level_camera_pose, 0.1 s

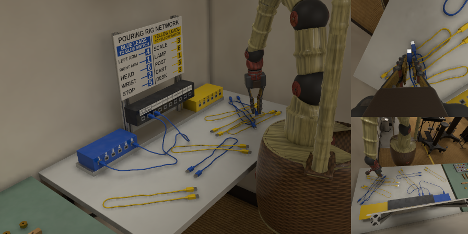R 342 783 1620, 7 100 0, -100 7 2, 14. Base. Camera 864, -2 44 90, 100 6 0
R586696655507600500400507502014 B500500500

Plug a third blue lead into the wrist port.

R581691655505600498402505517008
